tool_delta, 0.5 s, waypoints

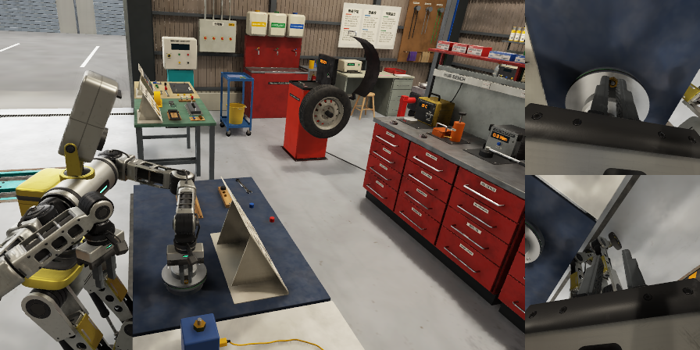R -358 654 758, 0 100 0, -39 0 -92, 29. L -195 815 962, 0 100 0, -98 0 -21, 12. Base. Camera 886, 3 41 91, 100 -6 0

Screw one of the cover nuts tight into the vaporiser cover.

R500500500 L500501500500500552515 B500500500
